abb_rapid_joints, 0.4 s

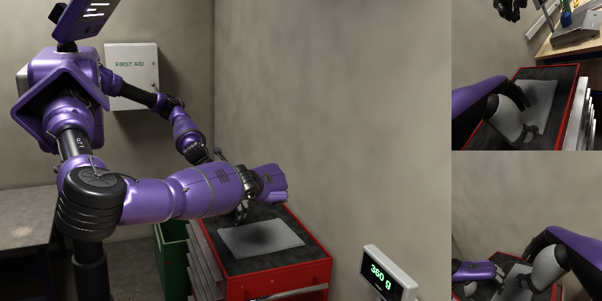R joints 38 84 -55 118 116 -18 7, 648 -374 401, 3 72 -70, 98 14 18, 50, tips 26 44 218, 37 120 219, 7 120 220, -22 121 213, -48 125 191. L joints 65 14 -98 102 26 -63 67, 619 -130 135, 3 -2 -100, -81 59 -4, 64, tips 26 -37 218, 36 -127 220, 7 -127 219, -22 -128 213, -48 -132 191. Torso joints 794. Camera 160 -1558 1049, 28 89 -36, 95 -30 1
T_ROB_R: MoveAbsJ [38.2,83.9,-55.4,118.3,116.2,-18.2,7.5], vmax, fine, tool0;
T_ROB_R: g_MoveTo 49.9;
T_ROB_R: Set_thumb [26.2,44.0,217.6];
T_ROB_R: Set_index [36.6,119.7,219.5];
T_ROB_R: Set_middle [7.1,120.4,219.7];
T_ROB_R: Set_ring [-21.7,120.6,212.7];
T_ROB_R: Set_little [-48.1,124.9,191.2];
T_ROB_L: MoveAbsJ [64.8,14.0,-98.2,101.7,26.1,-62.6,67.1], vmax, fine, tool0;
T_ROB_L: g_MoveTo 64.2;
T_ROB_L: Set_thumb [26.2,-36.6,217.5];
T_ROB_L: Set_index [36.5,-126.6,219.5];
T_ROB_L: Set_middle [7.2,-127.4,218.9];
T_ROB_L: Set_ring [-21.7,-128.3,212.8];
T_ROB_L: Set_little [-48.0,-131.7,191.1];
Set_torso [793.9];

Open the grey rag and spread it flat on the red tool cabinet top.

T_ROB_R: MoveAbsJ [38.4,83.9,-55.4,118.3,116.2,-18.4,7.6], vmax, fine, tool0;
T_ROB_R: Set_thumb [26.1,43.7,217.6];
T_ROB_R: Set_index [36.6,119.6,219.7];
T_ROB_R: Set_middle [7.2,120.5,219.8];
T_ROB_R: Set_little [-48.1,124.7,191.2];
T_ROB_L: MoveAbsJ [63.5,13.7,-99.2,99.8,24.2,-60.8,67.8], vmax, fine, tool0;
T_ROB_L: g_MoveTo 64.0;
T_ROB_L: Set_thumb [26.1,-36.6,217.5];
T_ROB_L: Set_index [36.4,-126.7,219.5];
T_ROB_L: Set_middle [7.2,-127.5,218.9];
T_ROB_L: Set_little [-48.1,-131.8,191.0];
Set_torso [792.6];
